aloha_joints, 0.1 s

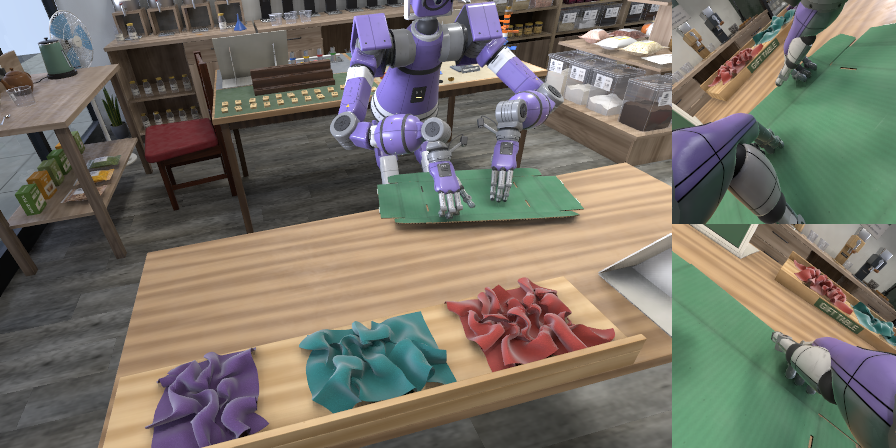R joints 78 28 -57 96 23 -82 58, 593 -94 9, 0 0 -100, 100 -9 0, 0, tips 64 96 80, 23 80 105, 5 84 111, -13 79 106. L joints 72 38 -53 110 39 -71 30, 528 81 18, -1 -1 -100, -89 46 0, 96, tips 15 13 123, 21 -104 125, 4 -107 125, -13 -107 122. Torso joints 380. Base. Camera 1518 -514 658, -82 9 -57, 16 98 -7
[1.263, 0.658, -0.930, 1.918, 0.681, -1.240, 0.520, 1.00, 0.015, 0.013, 0.123, 0.021, -0.104, 0.125, 0.004, -0.107, 0.125, -0.013, -0.107, 0.122, 1.363, 0.481, -0.995, 1.675, 0.396, -1.426, 1.004, 0.00, 0.064, 0.096, 0.080, 0.023, 0.080, 0.105, 0.005, 0.084, 0.111, -0.013, 0.079, 0.106, 0.380, 0.000, 0.000, 0.000]

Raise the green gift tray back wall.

[1.263, 0.657, -0.930, 1.916, 0.682, -1.240, 0.519, 1.00, 0.015, 0.012, 0.123, 0.021, -0.105, 0.125, 0.004, -0.106, 0.125, -0.013, -0.107, 0.122, 1.375, 0.472, -0.994, 1.634, 0.411, -1.393, 0.968, 0.00, 0.064, 0.096, 0.080, 0.023, 0.080, 0.104, 0.005, 0.084, 0.111, -0.013, 0.079, 0.106, 0.380, 0.000, 0.000, 0.000]
